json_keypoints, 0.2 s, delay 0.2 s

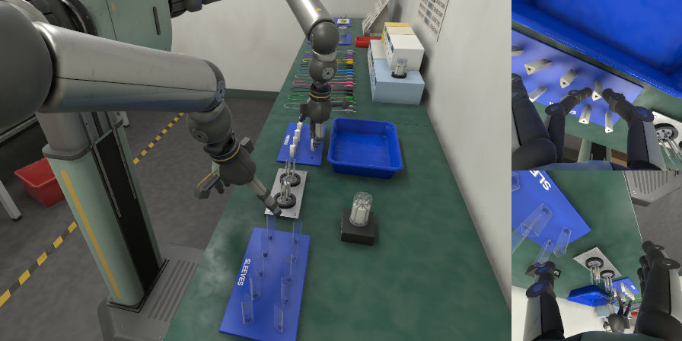R 398 -133 104, 17 33 -93, -89 46 0, 126, tips 0 -75 145, 23 74 147, 0 74 147, -23 74 147. L 511 236 48, -3 9 -100, 32 -94 -9, 15, tips 0 18 145, 23 -103 129, 0 -15 147, -23 -102 129. Base. Camera 560 -671 568, -21 79 -58, 97 24 -3
{"right": {"points": [377.8, -172.4, 215.4, 462.8, -166.6, 103.7, 333.5, -98.7, 104.3], "thumb": [0.0, -75.3, 145.1], "index": [23.0, 73.7, 146.7], "middle": [0.0, 73.7, 146.7], "ring": [-23.0, 73.7, 146.7]}, "left": {"points": [514.7, 225.3, 167.8, 516.7, 219.6, 46.7, 505.6, 252.5, 50.0], "thumb": [0.0, 17.6, 144.8], "index": [23.0, -102.7, 129.1], "middle": [0.0, -15.0, 146.9], "ring": [-23.0, -102.4, 129.1]}, "base": [0.0, 0.0, 0.000]}

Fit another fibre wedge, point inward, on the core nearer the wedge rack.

{"right": {"points": [377.8, -172.5, 215.3, 462.9, -166.7, 103.6, 333.5, -98.8, 104.2], "index": [23.0, 73.6, 146.8], "middle": [0.0, 73.6, 146.8], "ring": [-23.0, 73.6, 146.8]}, "left": {"points": [514.7, 225.3, 167.8, 514.3, 226.6, 47.4, 507.9, 245.5, 49.3], "thumb": [0.0, 11.3, 142.6], "index": [23.0, -98.2, 133.1], "middle": [0.0, -3.9, 142.8], "ring": [-23.0, -97.4, 133.1]}}
